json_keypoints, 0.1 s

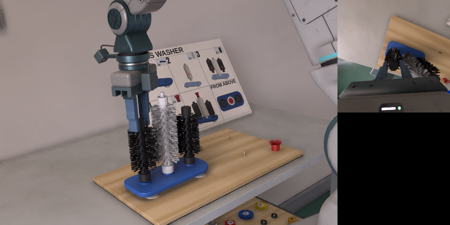R 511 164 174, 0 0 -100, 61 -79 0, 33. Camera -234 418 434, 88 -38 -29, -42 -91 -7
{"arm": {"points": [510.6, 163.5, 294.1, 494.7, 184.6, 174.1, 527.3, 142.8, 174.1]}}

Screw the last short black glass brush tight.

{"arm": {"points": [510.6, 163.5, 294.2, 486.7, 174.9, 174.2, 535.0, 152.8, 174.3]}}
